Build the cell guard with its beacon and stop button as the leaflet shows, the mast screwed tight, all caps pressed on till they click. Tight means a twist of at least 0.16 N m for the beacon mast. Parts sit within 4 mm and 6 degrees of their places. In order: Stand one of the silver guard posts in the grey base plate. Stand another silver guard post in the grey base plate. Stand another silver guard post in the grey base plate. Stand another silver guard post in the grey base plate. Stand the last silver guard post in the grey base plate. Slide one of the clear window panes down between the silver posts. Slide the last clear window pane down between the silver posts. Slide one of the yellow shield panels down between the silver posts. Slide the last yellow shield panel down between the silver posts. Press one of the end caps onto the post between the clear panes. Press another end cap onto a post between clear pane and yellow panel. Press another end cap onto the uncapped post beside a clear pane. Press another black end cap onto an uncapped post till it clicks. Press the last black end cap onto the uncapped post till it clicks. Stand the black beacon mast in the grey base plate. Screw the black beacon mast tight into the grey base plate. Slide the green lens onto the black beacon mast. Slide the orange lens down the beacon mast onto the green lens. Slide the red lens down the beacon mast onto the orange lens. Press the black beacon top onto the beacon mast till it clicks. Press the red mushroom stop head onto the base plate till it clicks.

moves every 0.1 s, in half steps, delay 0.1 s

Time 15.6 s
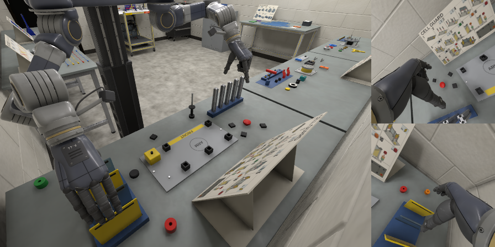C538 R455589303500600500565500424096t515488623i521606624m504606625r487607622l472604602e378573359 L554575429500600500436500576072t515512623i515395624m506456575r490460567l479462564e532522529

Lm500500499l500499497
Ri501500500r500492501l500499501
Ri502500500m501500500r500462496l502480507
Rm502500500r502438471l505448498
Ri502500500m502500500r502448450l507438471
Rr503476452l505461452
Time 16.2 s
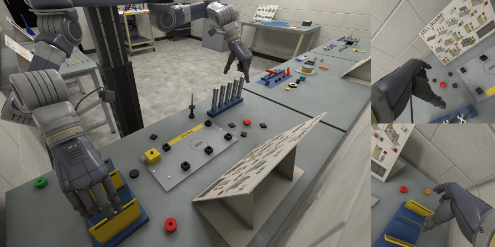C538 R455589303500600500564500424096t515488623i523605624m505606625r487564615l474578609e378573359 L554575429500600500436500576072t515512623i515394624m506456574r490460567l478461560e532522529

Rl502488465
Rl500501484
hold
R495492503t500508501i500489501m500492500r500500499l500501497 L493492506t500492502i500508502
R488478509t500512501i500485501m500488500 L485480516t500488502i500511502e490484511
